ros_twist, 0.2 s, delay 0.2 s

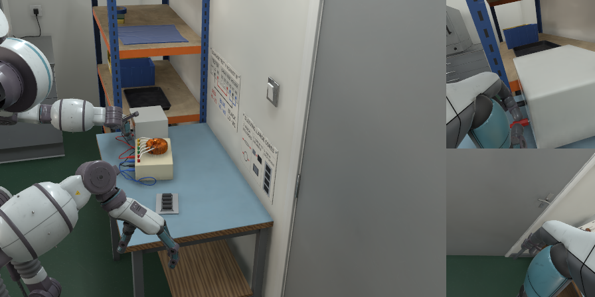R 631 -222 1105, 0 0 -100, 100 0 0, 119, tips 21 -14 152, 30 130 154, 6 130 154. L 114 835 840, 21 32 -92, 59 -80 -14, 0, tips 21 -45 133, 27 -69 136, 9 -56 79. Base. Camera 1031 -1162 1974, -19 86 -48, 97 24 4

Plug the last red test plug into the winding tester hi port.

right_twist: {linear: {x: 0.000, y: 0.000, z: 0.000}, angular: {x: 0.00, y: 0.00, z: 0.00}}
right_gripper: {position: 0.119}
right_thumb: {thumb_x: 0.000, thumb_y: 0.000, thumb_z: 0.000}
right_index: {index_x: 0.000, index_y: 0.000, index_z: 0.000}
right_middle: {middle_x: 0.000, middle_y: 0.000, middle_z: 0.000}
left_twist: {linear: {x: 0.003, y: 0.000, z: 0.000}, angular: {x: 0.00, y: 0.00, z: -0.17}}
left_gripper: {position: 0.000}
left_thumb: {thumb_x: 0.000, thumb_y: 0.000, thumb_z: 0.000}
left_index: {index_x: 0.000, index_y: 0.000, index_z: 0.000}
left_middle: {middle_x: 0.000, middle_y: 0.000, middle_z: 0.000}
cmd_vel: {linear: {x: 0.000, y: 0.000}, angular: {z: 0.00}}
